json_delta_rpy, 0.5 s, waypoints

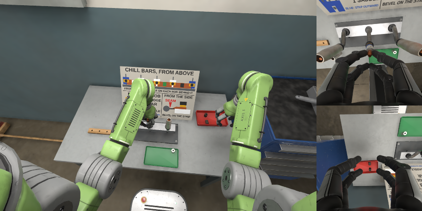R 464 -283 1042, 0 0 -100, -1 100 0, 35, tips 18 -26 146, 18 26 146, -18 26 146, -18 -25 146. L 459 95 983, 0 0 -100, -11 -99 0, 9, tips 19 13 146, 18 -12 146, -18 -5 147, -18 6 147. Base. Head 5 55. Camera 105 6 1647, 57 5 -82, 9 -100 0

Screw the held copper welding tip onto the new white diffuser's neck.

{"right": {"position": {"x": -0.1, "y": -0.2, "z": 0.0}, "rotation": {"roll": -0.1, "pitch": 0.0, "yaw": 0.0}, "thumb": {"thumb_x": 0.0, "thumb_y": -0.1, "thumb_z": 0.0}, "index": {"index_x": 0.0, "index_y": -0.1, "index_z": -0.3}, "middle": {"middle_x": 0.0, "middle_y": 0.2, "middle_z": 0.0}, "ring": {"ring_x": 0.0, "ring_y": -0.2, "ring_z": 0.0}}, "left": {"position": {"x": 0.0, "y": 0.6, "z": -0.6}, "rotation": {"roll": 0.0, "pitch": 0.1, "yaw": -0.5}, "grip": 0.12, "thumb": {"thumb_x": 0.0, "thumb_y": 3.3, "thumb_z": 0.2}, "index": {"index_x": 0.0, "index_y": -2.7, "index_z": 0.3}, "middle": {"middle_x": 0.0, "middle_y": -4.0, "middle_z": 0.5}, "ring": {"ring_x": 0.0, "ring_y": 3.1, "ring_z": 0.2}}, "base": {"forward": 0.1, "left": 0.0, "turn_left": 0.0}, "head": {"pan": 0.1, "tilt": 0.0}}
